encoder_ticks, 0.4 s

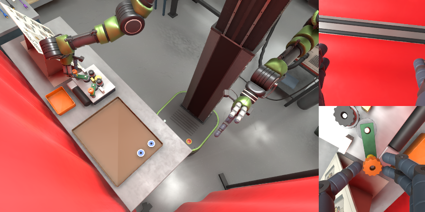R joints 30 31 51 -32 -98 -64, 520 -532 968, 6 4 -100, 83 56 7, 31, tips 0 -24 146, 12 24 147, -12 23 147. L joints -7 -55 140 -11 -32 13, 360 214 1215, 100 0 7, 7 0 -100, 126, tips 0 75 145, 12 -74 147, -12 -74 147. Torso joints 839. Base. Camera 720 166 1857, -36 -24 -90, -66 74 7
2390,2402,2628,1683,928,1318,31,0,-24,146,12,24,147,-12,23,147,1971,1420,3645,1928,1688,2197,126,0,75,145,12,-74,147,-12,-74,147,839,0,0,2048

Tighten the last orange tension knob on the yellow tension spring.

2390,2404,2626,1682,928,1319,19,0,-18,146,12,18,147,-12,19,147,1971,1420,3645,1928,1688,2197,126,0,75,145,12,-74,147,-12,-74,147,839,0,0,2048
